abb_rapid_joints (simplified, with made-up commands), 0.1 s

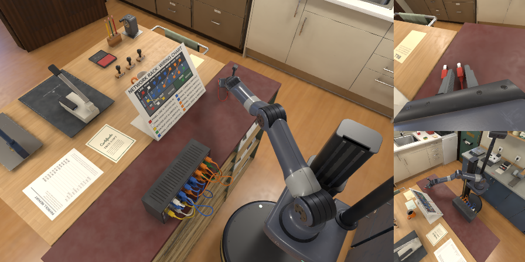R joints 124 79 25 153 -29 35, -448 -664 904, -59 -49 -64, -64 77 0, 27. Torso joints 512. Base. Camera 574 -153 2005, -47 -33 -82, -58 82 0
MoveAbsJ [124.1,79.4,25.4,153.3,-28.9,34.5], v10, fine, tool0;
g_MoveTo 27.5;
Set_torso [512.2];
Set_base [0.0,0.0,0.0];

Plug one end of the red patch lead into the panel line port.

MoveAbsJ [124.1,79.6,25.9,152.8,-28.2,35.0], v30, fine, tool0;
Set_base [0.0,0.1,0.0];
